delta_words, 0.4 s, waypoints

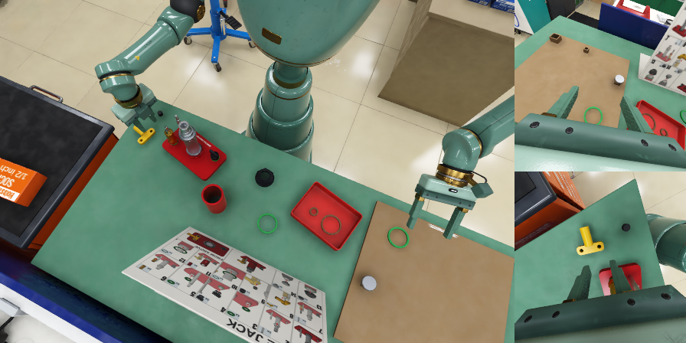R -329 768 462, 1 100 0, 63 0 78, 35. L 416 689 129, -21 62 -76, -96 0 27, 76. Base. Camera 853, 1 93 37, 100 -1 0

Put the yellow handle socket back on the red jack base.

R left 49 down 45 away 14 tipaway 0 L right 0
